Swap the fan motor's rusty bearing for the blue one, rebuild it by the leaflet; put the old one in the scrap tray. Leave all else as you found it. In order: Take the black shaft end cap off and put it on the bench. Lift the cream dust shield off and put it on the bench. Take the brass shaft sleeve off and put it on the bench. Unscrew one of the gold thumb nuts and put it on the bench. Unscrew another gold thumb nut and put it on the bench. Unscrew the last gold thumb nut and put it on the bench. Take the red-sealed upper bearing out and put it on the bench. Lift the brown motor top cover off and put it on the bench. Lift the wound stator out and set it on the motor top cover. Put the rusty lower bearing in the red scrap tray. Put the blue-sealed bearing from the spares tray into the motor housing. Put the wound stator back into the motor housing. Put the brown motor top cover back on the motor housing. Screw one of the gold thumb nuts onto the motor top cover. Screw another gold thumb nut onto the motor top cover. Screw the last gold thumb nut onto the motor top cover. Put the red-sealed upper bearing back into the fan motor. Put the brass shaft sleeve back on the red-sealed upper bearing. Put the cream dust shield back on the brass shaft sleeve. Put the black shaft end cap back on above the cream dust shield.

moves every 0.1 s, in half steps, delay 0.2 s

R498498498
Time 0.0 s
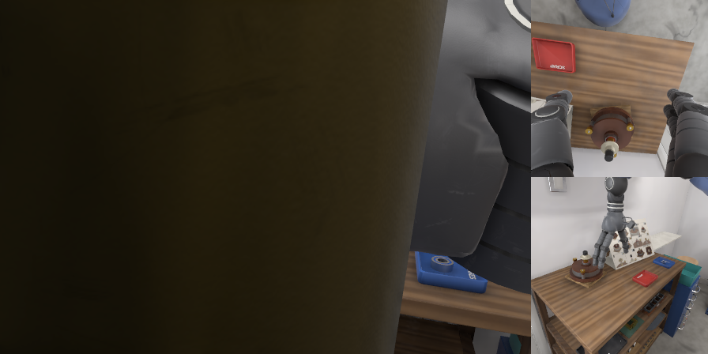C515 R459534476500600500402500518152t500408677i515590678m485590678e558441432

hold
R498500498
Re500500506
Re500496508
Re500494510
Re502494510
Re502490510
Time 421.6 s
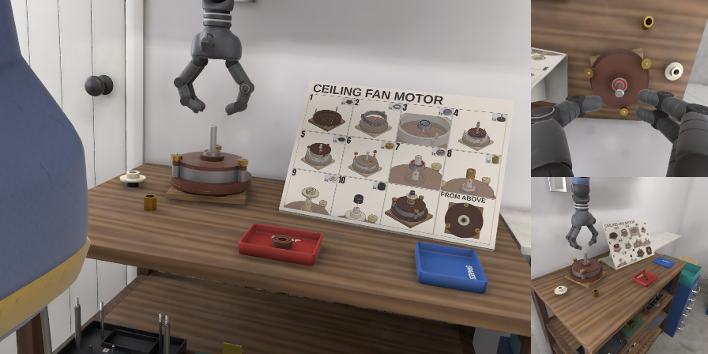C515 R473541528500600500403500524071t500453669i515547671m485547671e528415440

Rt500474501
Rt500486498i500512499m500512499
Ri500506499
hold
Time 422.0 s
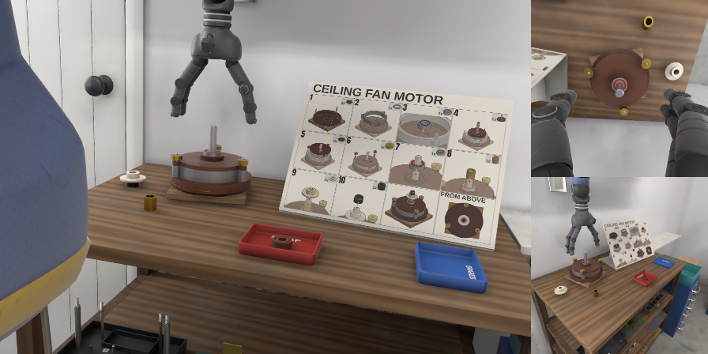C515 R473541528500600500403500524152t500412678i515587679m485587679e528415440

R492496491t500507500i500493500m500493500
R479496473t500512500i500489500m500488500
R465494453t500511499i500489499
R452494431t500509499i500490499m500490499e513492490
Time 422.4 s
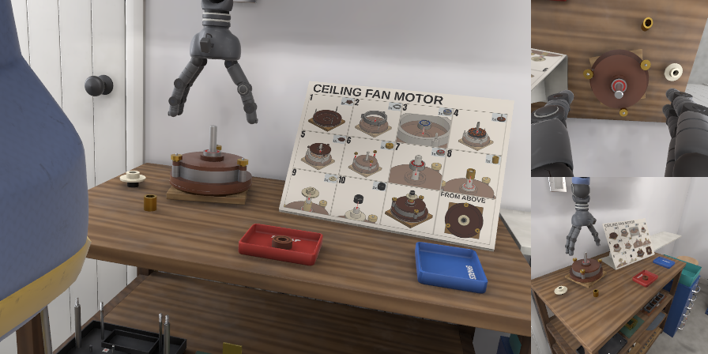C515 R472541527500600500403500524150t500413678i515585679m485586679e528415440

R445496419t500506499i500489499m500490499e510488489
R441500416t500506500i500488500m500489500
R441508421t500506500i500488500m500488500
R446526425t500507500i500487500m500488500
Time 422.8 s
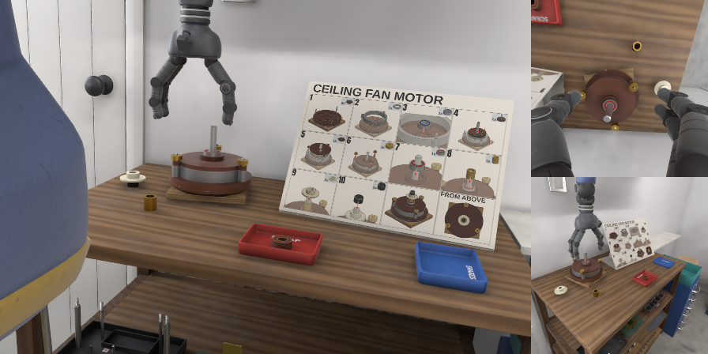C515 R460540509501600501403500524121t500426677i515569678m485570678e531411437

R449540430t500508500i500487500m500488500e498522513
R456544442t500508500i500487500m500488500e495524515
R468548458t500508500i500487500m500488500e496530516
R481570476t500509500i500488500m500488500e495546524
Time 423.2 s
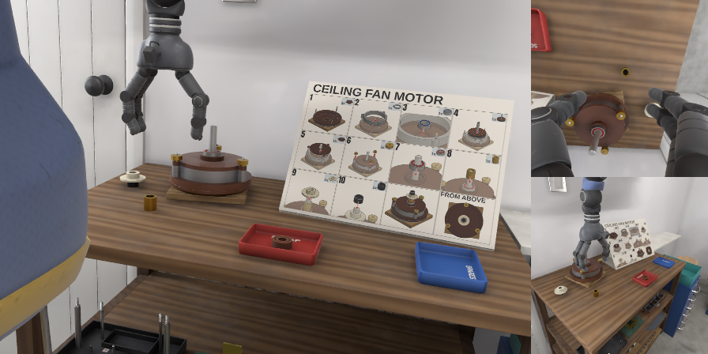C515 R450548495501600501403501524098t500435677i515554678m485556678e531415439

R491582489t500509500i500488500m500488500
R495576496t500510500i500488500m500488500
R498560497t500510500i500488500m500488500
R498536497t500511500i500489500m500488500
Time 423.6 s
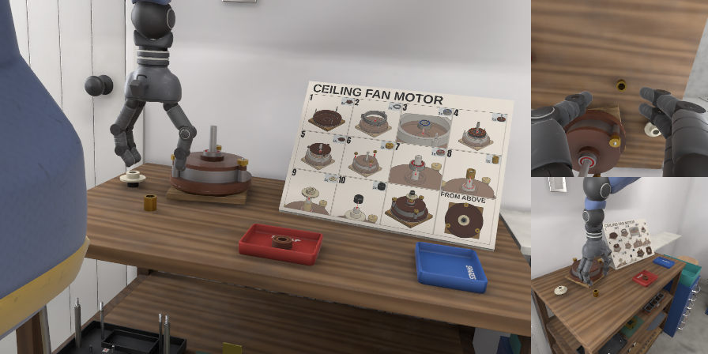C515 R448565492501600500403501524072t500445677i515539678m485541678e529425444

R498516497t500512500i500495500m500495500
Rt500512500i500496500m500495500
Rt500512500m500496500
Rt500501500i500499500m500499500
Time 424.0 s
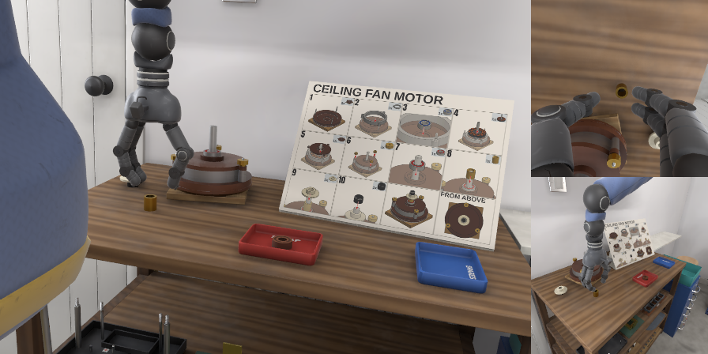C515 R448570491500600500403500524049t500459677i515530678m485532678e529429445

Rt500503499i500496499m500495499
Rt500506500i500499500m500499500
Rt500506499i500498499m500497499
R496498498t500508498i500495499m500495499
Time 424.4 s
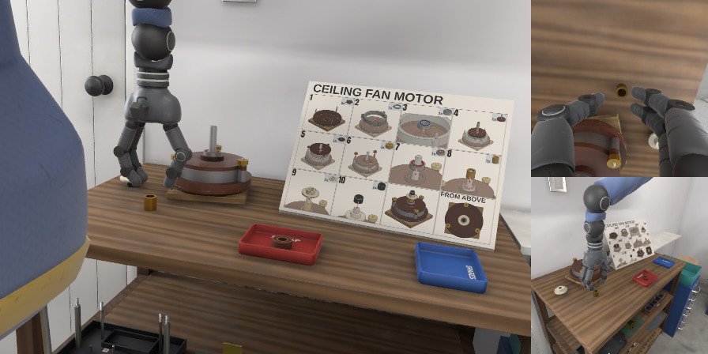C515 R448570491500600500403500524039t500466676i515527677m485528678e530429445

Rt500501500i500501500m500500501
Rt500504500i500498500m500498500
Rt500499501i500504501m500503500
R497506499m500502500
R496528498e496522509
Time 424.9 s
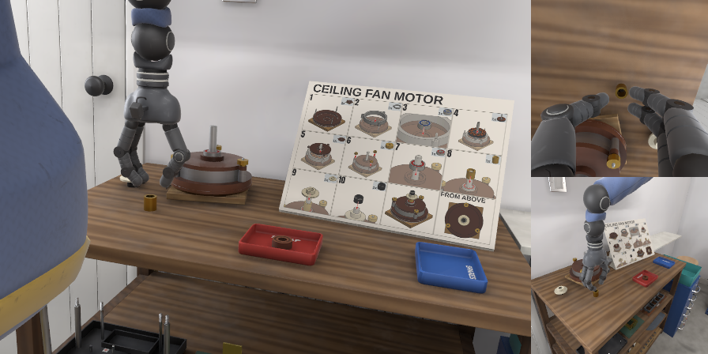C515 R448570491500600500403500524031t500472676i515525677m485526678e529429445

R495546496e494530513
R496544498
R497534499
R497520499
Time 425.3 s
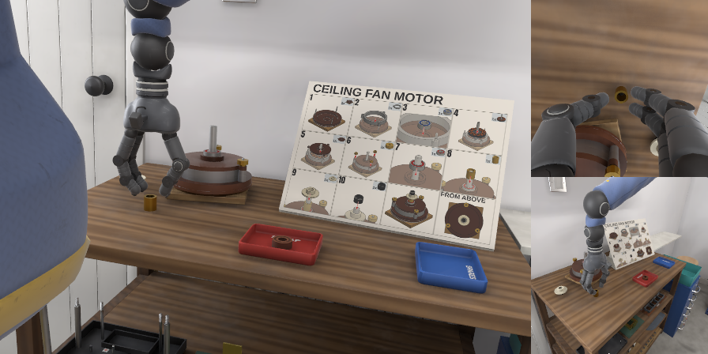C515 R447576491500600500403500524034t500471676i515528678m485528678e528433447

R498510497
hold
hold
Rt500502500i500498500m500498500
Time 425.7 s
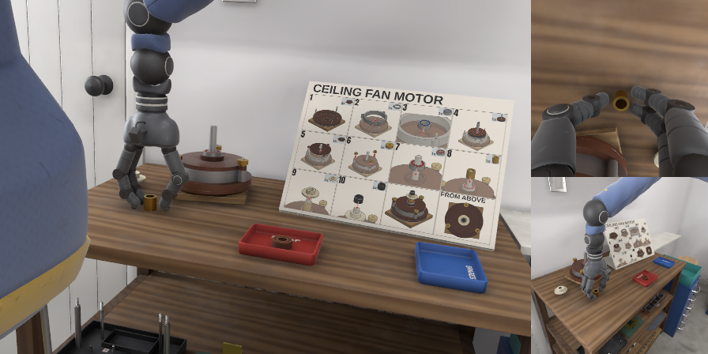C515 R447582491500600500403500524035t500471676i515528678m485528678e528437448

R497498499t500504500i500496500m500495500
Ri500496500
R497500499t500504500i500496500m500495500
Rt500504500i500496500m500495500
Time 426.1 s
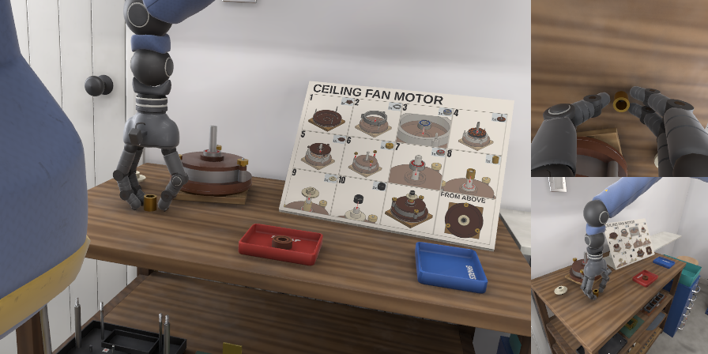C515 R447582491500600500403500524028t500474676i515525678m485524678e528437448

Rt500504500i500496500m500495500
Rt500504500i500496500m500495500
Rt500504500i500496500m500495500
Rt500504500i500496500m500499500
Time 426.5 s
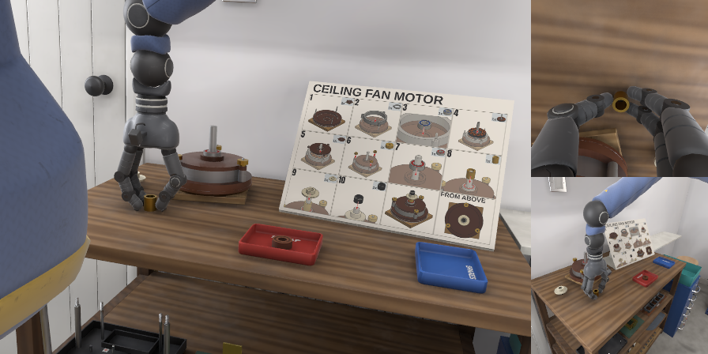C515 R447582491500600500403500524019t500478676i515521678m485519678e528437449

Rt500499500i500496500m500501500
Ri500496500
Rt500501500i500501500m500499500
Rt500506499i500498499m500495499
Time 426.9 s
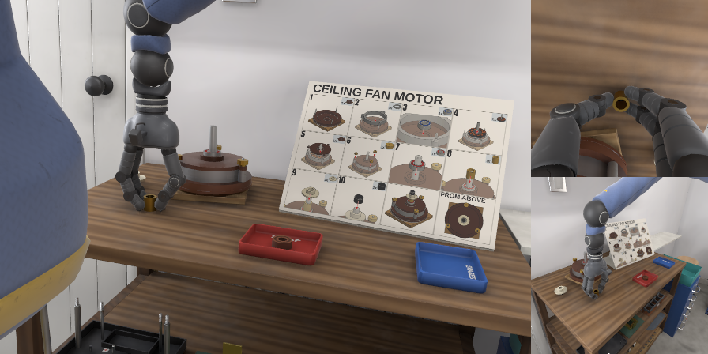C515 R447582491500600500403500524017t500479677i515517678m485519678e528437449

Rt500510497i500495498m500492498
Rt500510496i500493497m500492497
Ri500492497m500492497
Rt500509497m500491497
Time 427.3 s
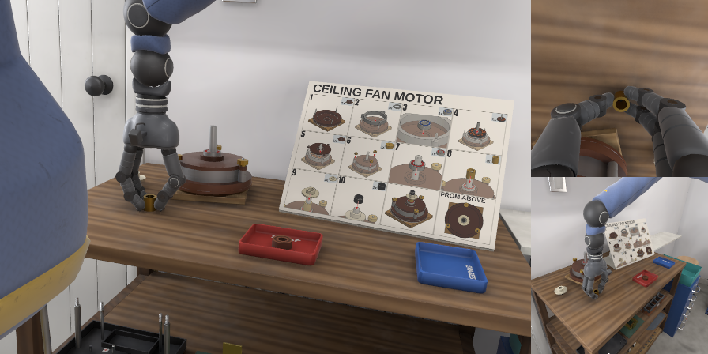C515 R447582491500600500403500524013t500481676i515516678m485518678e528437449

hold
Rt500510497
hold
Rt500510496m500491497
